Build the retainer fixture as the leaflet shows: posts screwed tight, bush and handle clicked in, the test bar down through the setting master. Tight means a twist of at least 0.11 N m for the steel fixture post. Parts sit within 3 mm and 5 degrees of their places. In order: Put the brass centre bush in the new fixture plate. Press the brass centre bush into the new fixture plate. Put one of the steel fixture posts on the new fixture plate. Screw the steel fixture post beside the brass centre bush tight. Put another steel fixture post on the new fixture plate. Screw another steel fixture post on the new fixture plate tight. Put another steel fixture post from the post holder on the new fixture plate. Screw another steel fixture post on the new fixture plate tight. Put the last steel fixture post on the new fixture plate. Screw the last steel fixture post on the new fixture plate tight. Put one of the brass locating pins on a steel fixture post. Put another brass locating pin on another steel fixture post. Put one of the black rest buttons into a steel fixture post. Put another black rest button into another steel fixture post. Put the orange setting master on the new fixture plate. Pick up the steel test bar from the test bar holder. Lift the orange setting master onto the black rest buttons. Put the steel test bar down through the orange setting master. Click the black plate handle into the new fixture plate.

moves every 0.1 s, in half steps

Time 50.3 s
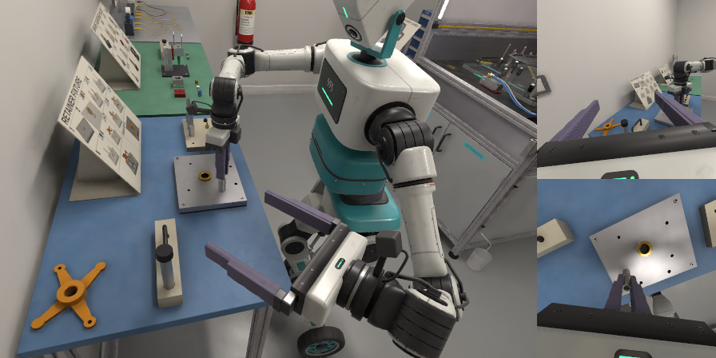C539 R482652436500600500536500593016e487593511 L499588336418507557557498582128e597631336

R502502501500608500500
R502502501500608500500
R500502500500608500500
R500502500500600500500
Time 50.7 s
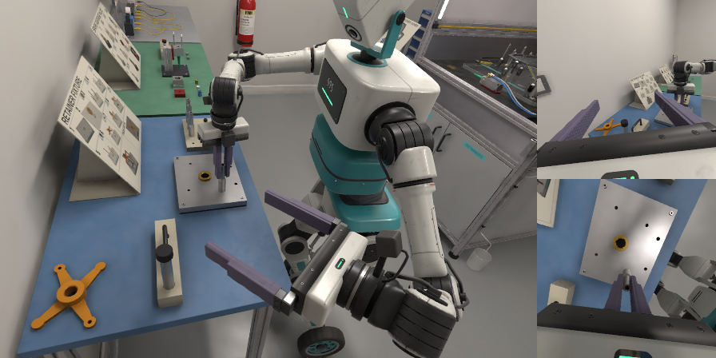C539 R482652437500600500592500538016e487596511 L499588336418507557557498582128e597631336

R500502500500562500500
R500502500500522500500
hold
hold
R500502500500500500510
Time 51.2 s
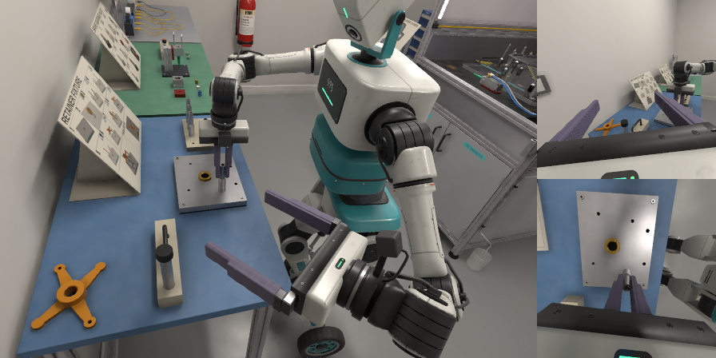C539 R482652437500600500598500520016e487597511 L499588336418507557557498582128e597631336

R500502500500492500506
R500502500500454500500
R500502500500412500500
R500500500500392500500
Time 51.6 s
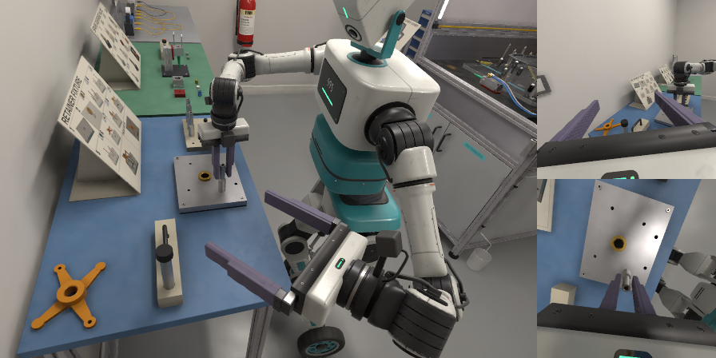C539 R482652437500600500586500551024e487596511 L499588336418507557557498582128e597632336

R501498498500388500500
R500500500500388500500
R500500500500390500500
R500498500500390500500
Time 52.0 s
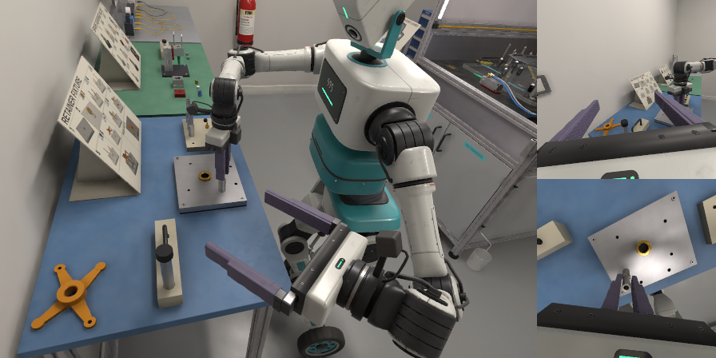C539 R482652437500600500519500598022e487594511 L499588336418507557557498582128e597631336

R500500500500390500500
R498500499498390499500
R498500499498388499500
R500500500500388500500
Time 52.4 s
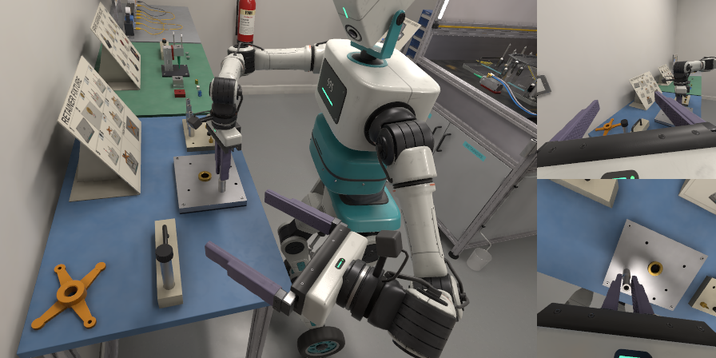C539 R482652436500600500440500580022e487592511 L499588336418507557557498582128e597631336

R502500501500390500500
R500500500500390500500
R500500500500390500500
R500500500500390500500
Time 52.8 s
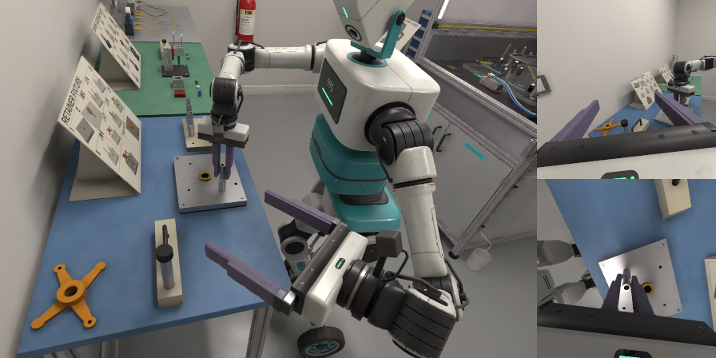C539 R482652436500600500400500509022e486590511 L499588336418507557557498582128e597631336

R500500500500390500500
R500500500500390500500
R500500500500390500500
R500500500500390500500
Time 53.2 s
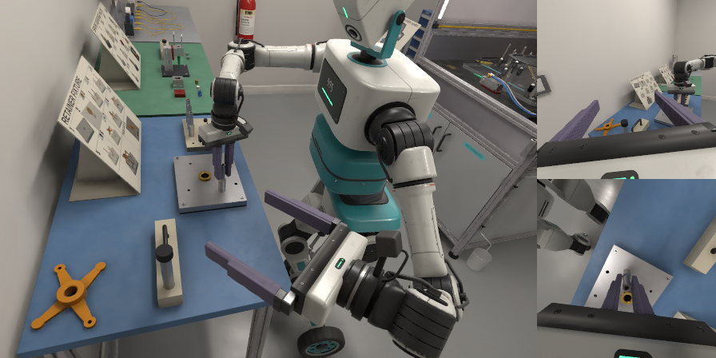C539 R482652436500600500427500432022e486589511 L499588336418507557557498582128e597631336

R500500500500390500500
R500500500500390500500
R500500500500390500500
R500500500500388500500
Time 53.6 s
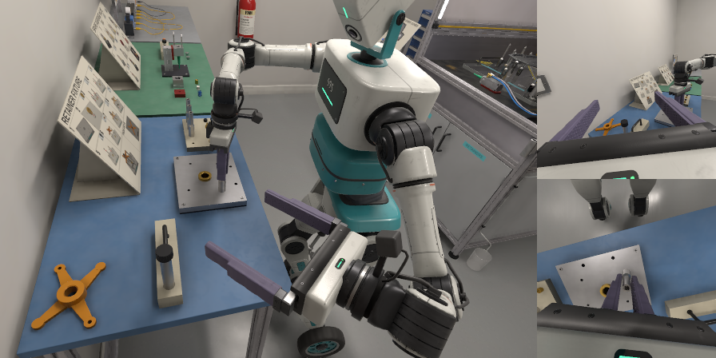C539 R482652436500600500501500400022e486588512 L499588336418507557557498582128e597631336

R500500500500388500500
R500500500502390501500
R500500500502390501500
R500500500500390500500
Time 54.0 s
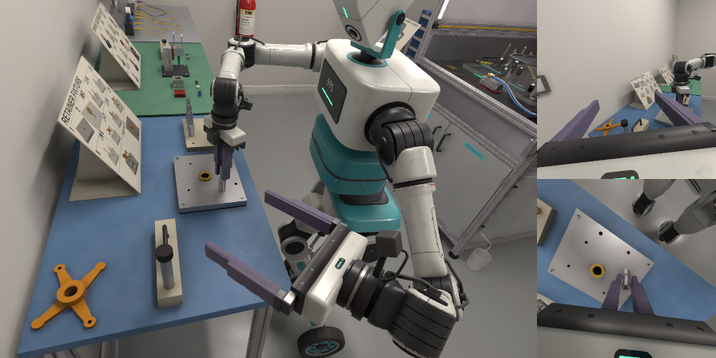C539 R482652436500600500575500434022e486587512 L499588336418507557557498582128e597631336

R500500500500398500500
R500500500500436500500
hold
R498500499500496500500
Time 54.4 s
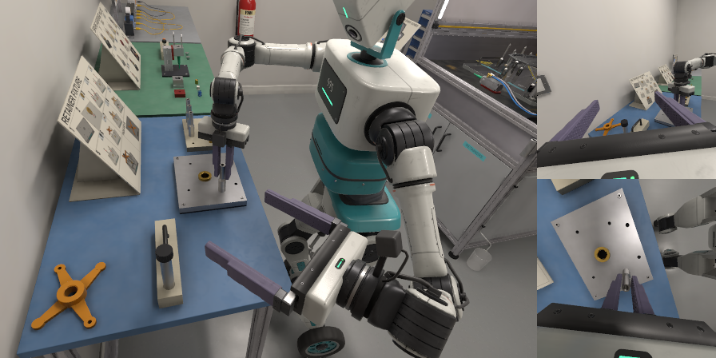C539 R482652436500600500597500478022e486586512 L499588336418507557557498582128e597631336

hold
hold
R502500501500502500478
R502500501500510500500
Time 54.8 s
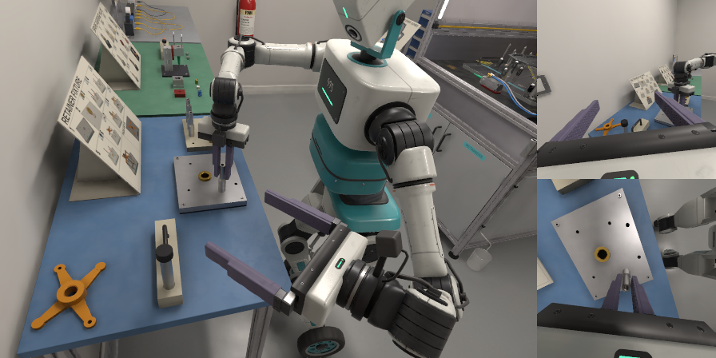C539 R482652436500600500597500477022e486586512 L499588336418507557557498582128e597631336

R500500500500548500500
R498500499500588500500
R500500500500606500500
R500500500500610500500
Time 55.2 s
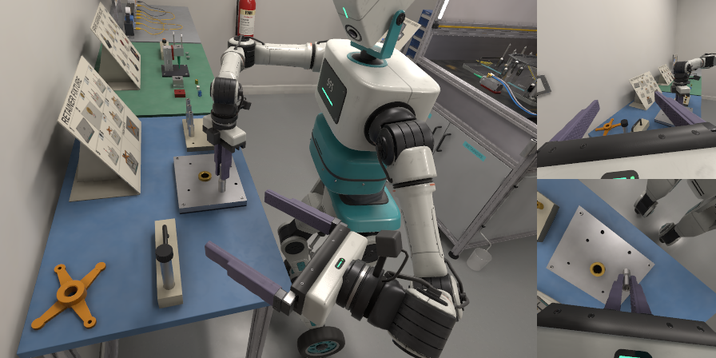C539 R482652436500600500563500423016e486586512 L499588336418507557557498582128e597631336

R500500500500610500500
R500500500500610500500
R500500500500610500500
R500500500500610500500
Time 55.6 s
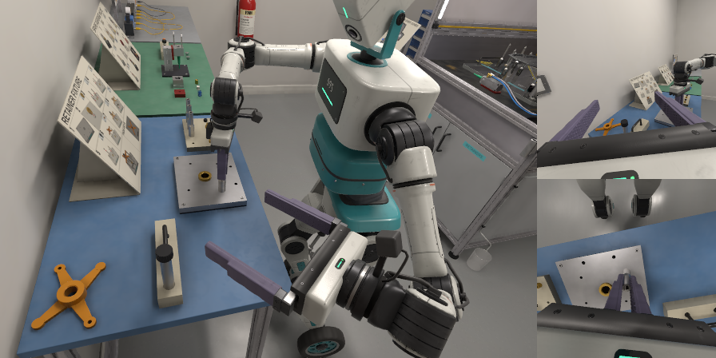C539 R482652436500600500485500401016e486587511 L499588336418507557557498582128e597631336

R500500500500610500500
R500500500500612500500
R500500500498612499500e501514503
R500500500500610500500
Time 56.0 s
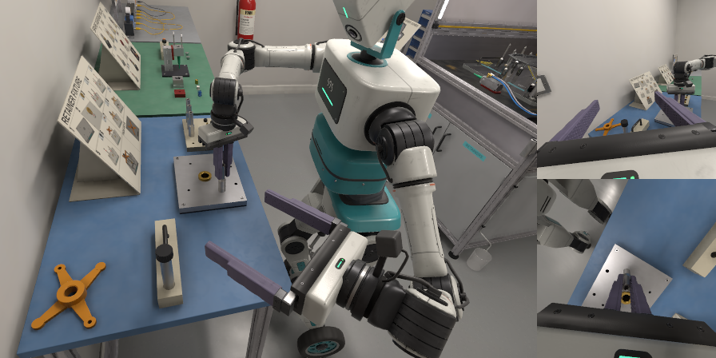C539 R482652436500600500417500445016e486589511 L499588336418507557557498582128e597631336

R500500500500610500500
R500500500498610499500
R500500500500610500500
R500500500500610500500
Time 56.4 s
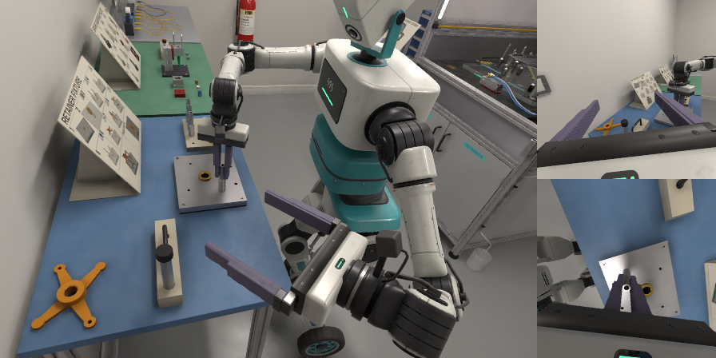C539 R482652436500600500403500525016e486590511 L499588336418507557557498582128e597631336

R500500500500612500500
R500500500500612500500
R500500500499610502500
R500500500499610502500
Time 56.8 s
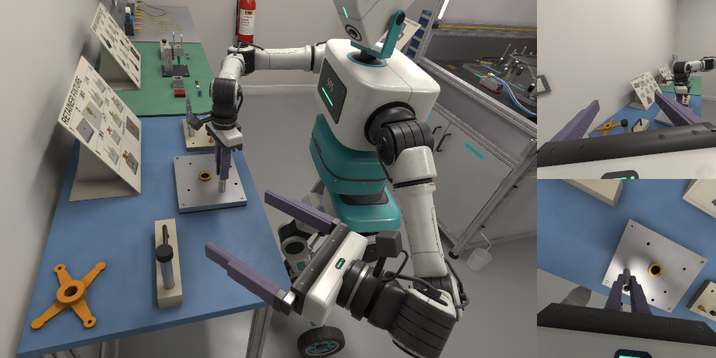C539 R482652436500600500453500589016e487592511 L499588336418507557557498582128e597631336

R500500500500610500500
R500500500500610500500
R500500500500610500500
R500500500500610500500
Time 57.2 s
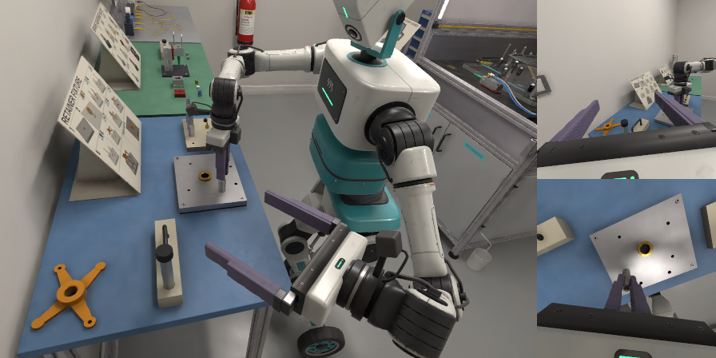C539 R482652436500600500534500594016e487594511 L499588336418507557557498582128e597631336

R500500500500612500500
R500500500500612500500
R500500500500610500500
R500500500500602500500e503518497
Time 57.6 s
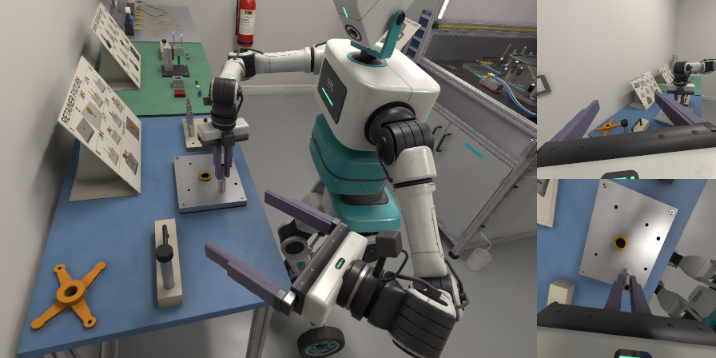C539 R482653436500600500593500538016e487596511 L499588336418507557557498582128e597631336

R500500500500564500500
R500500500500522500500
R500500500500504500500
hold
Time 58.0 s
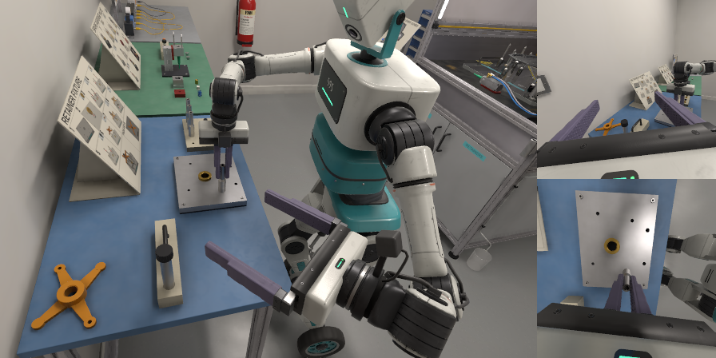C539 R482653436500600500598500519016e487598511 L499588336418507557557498582128e597631336

hold
R500500500500500500510
R500500500500492500506
R500500500500454500500
R500500500500412500500
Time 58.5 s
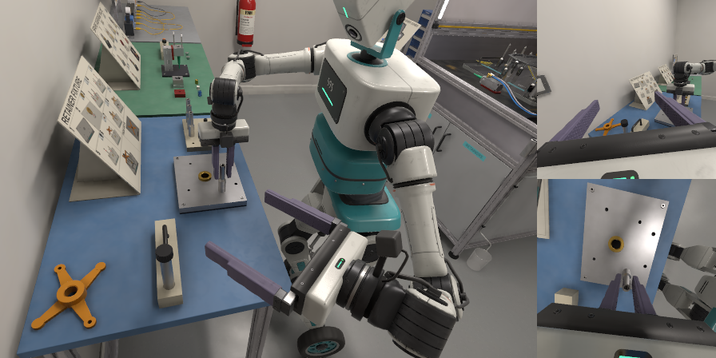C539 R482653436500600500591500542022e487597511 L499588336418507557557498582128e597631336

R500500500500394500500
R500500500500390500500
R500500500500390500500
R500500500500390500500
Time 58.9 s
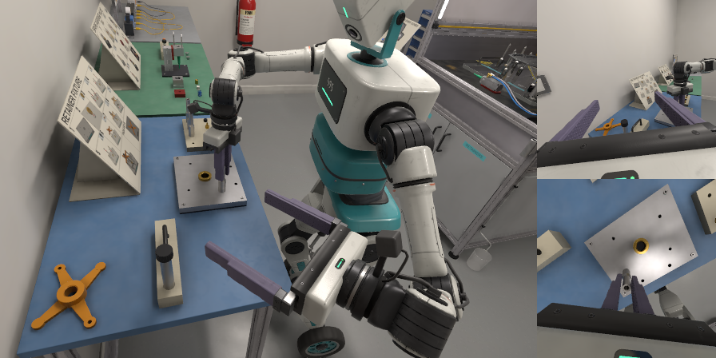C539 R482653436500600500530500595022e487595511 L499588336418507557557498582128e597631336

R500500500500390500500
R500500500500390500500
R500500500500388500500
R500500500500388500500
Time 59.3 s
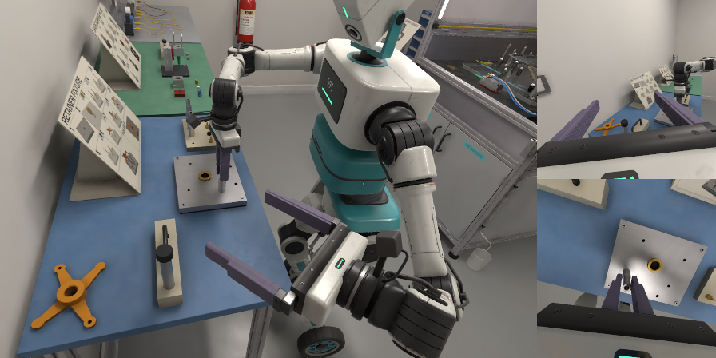C539 R482653436500600501449500586022e487592511 L499588336418507557557498582128e597631336

R500500500498390499500
R500500500498390499500
R500500500500390500500
R500500500500390500500
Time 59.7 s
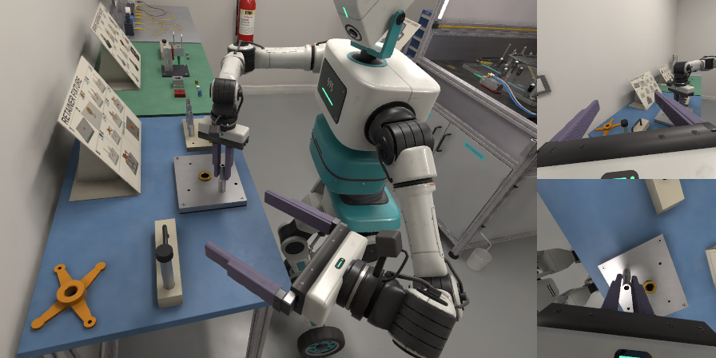C539 R482653436500600500402500520022e486591511 L499588336418507557557498582128e597631336

R500500500500390500500
R500500500500390500500
R500498500500390500500
R500498500500390500500
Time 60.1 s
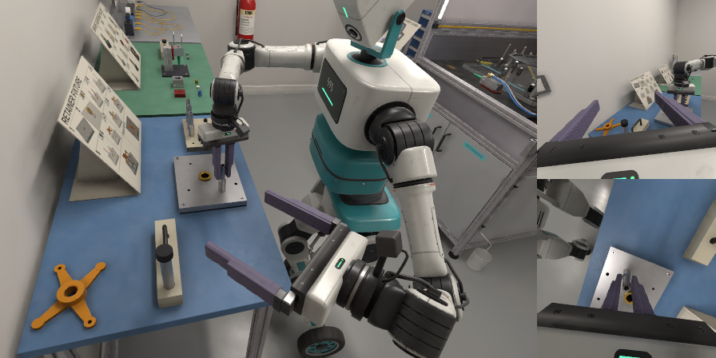C539 R482652436500600500419500441022e486589511 L499588336418507557557498582128e597631336

R500500500500390500500
R500502500500390500500
R500500500500388500500
R500500500500388500500
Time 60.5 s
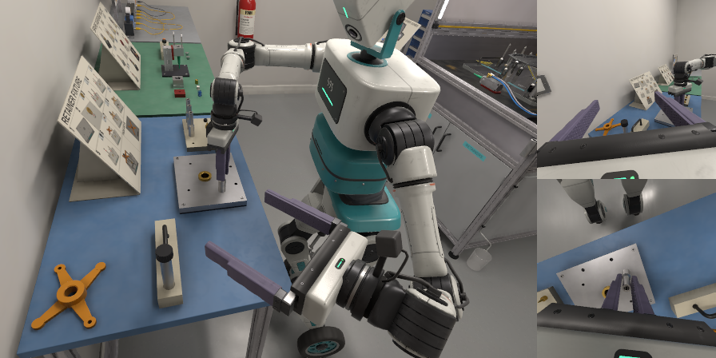C539 R482653436500600500490500400022e486588512 L499588336418507557557498582128e597631336

R500500500500390500500
R500500500500390500500
R500500500502390501500
R500500500502390501500
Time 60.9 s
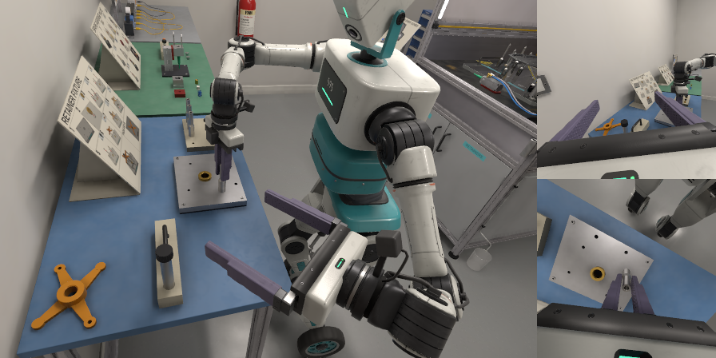C539 R482653436500600500567500426022e486587512 L499588336418507557557498582128e597631336

R500500500500390500500
R499500502500398500500
R499500502500436500500
R500500500500476500500
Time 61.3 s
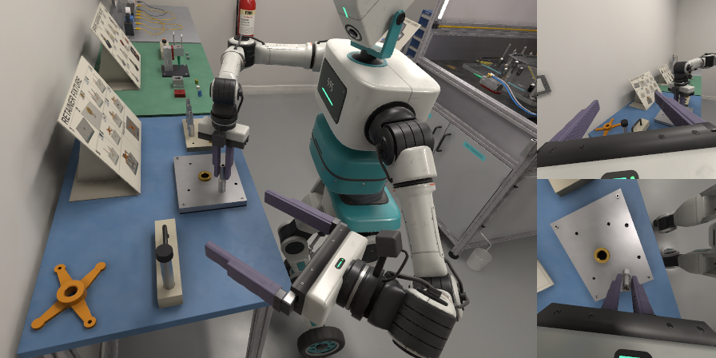C539 R482653437500600500597500477022e486586512 L499588336418507557557498582128e597631336

hold
hold
R500500500500502500478
R500500500500510500500
R500500500500548500500
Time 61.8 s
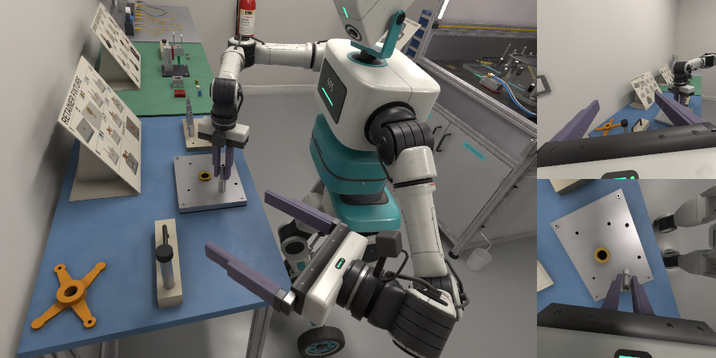C539 R482653437500600500597500474020e486586512 L499588336418507557557498582128e597631336

R500500500500588500500
R500500500500606500500
R500500500500610500500
R500500500500610500500
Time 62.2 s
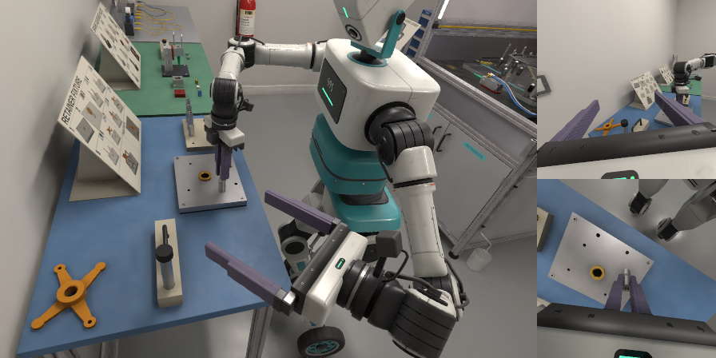C539 R482653436500600500555500416016e486587512 L499588336418507557557498582128e597631336

R500500500500610500500
R500500500500610500500
R500500500500612500500
R500500500500612500500
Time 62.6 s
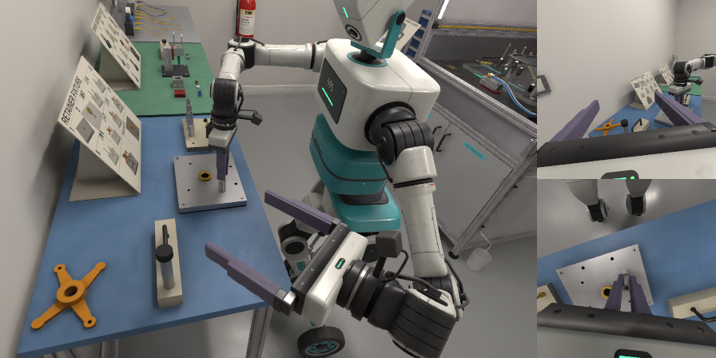C539 R482653436500600500474500403016e486588512 L499588336418507557557498582128e597631336

R500500500500610500500
R500500500500610500500e501512503
R500500500500610500500
R500500500500610500500
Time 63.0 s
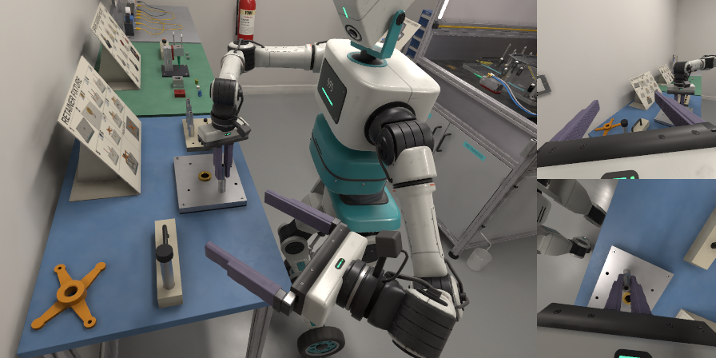C539 R482653436500600500411500454016e486589511 L499588336418507557557498582128e597631336

R499500502500610500500
R499500502500610500500
R500500500500610500500
R502500501500610500500
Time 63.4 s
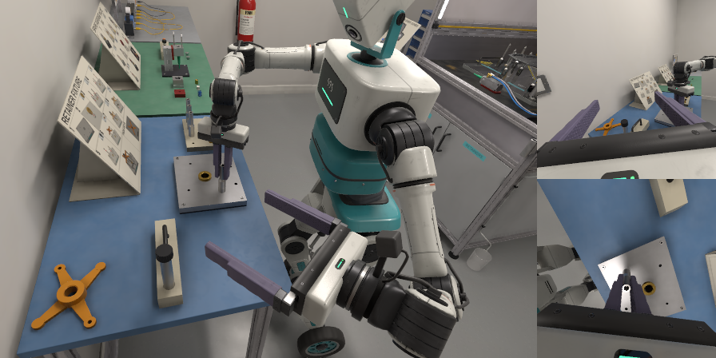C539 R482653436500600500406500535016e486591511 L499588336418507557557498582128e597631336

R502500501500612500500
R502500501500612500500
R502500501500610500500
R502500501500610500500
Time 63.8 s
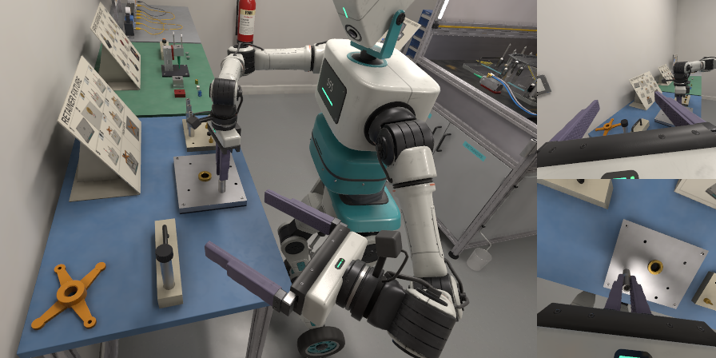C539 R482653436500600500463500593016e487592511 L499588336418507557557498582128e597631336

R502500501500610500500
R502500501500610500500
R502500501500610500500
R502500501500610500500
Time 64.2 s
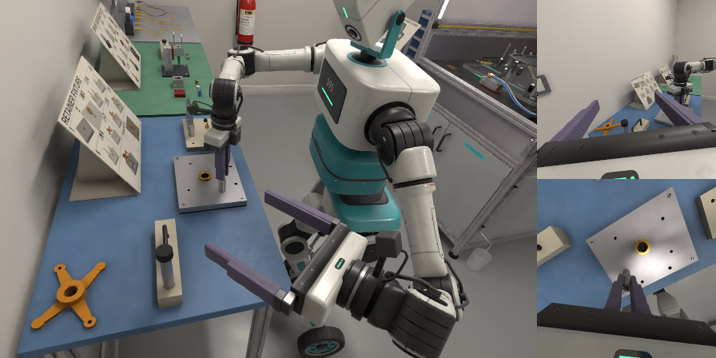C539 R482653436500600500544500590016e487594511 L499588336418507557557498582128e597631336

R502500501500610500500e503520497
R500500500500610500500
R500500500500602500500
R500500500500564500500
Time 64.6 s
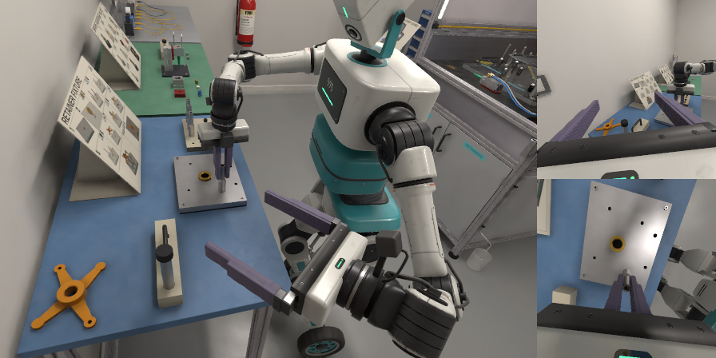C539 R482653437500600500596500530016e487598511 L499588336418507557557498582128e597631336

R500500500500524500500
hold
hold
R500500500500500500510
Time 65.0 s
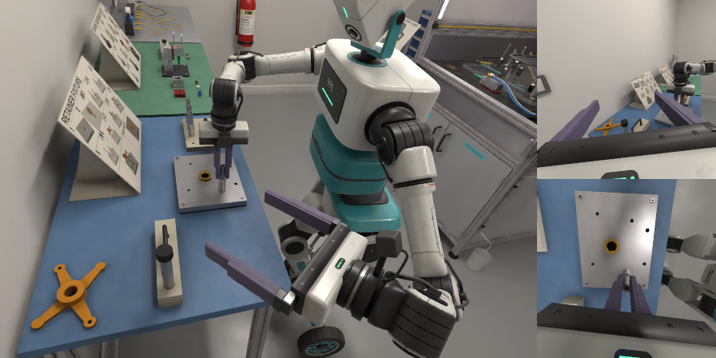C539 R482653437500600500598500519016e488598511 L499588336418507557557498582128e597631336

R500500500500492500507
R500500500500454500500
R500500500500414500500
R500500500500394500500
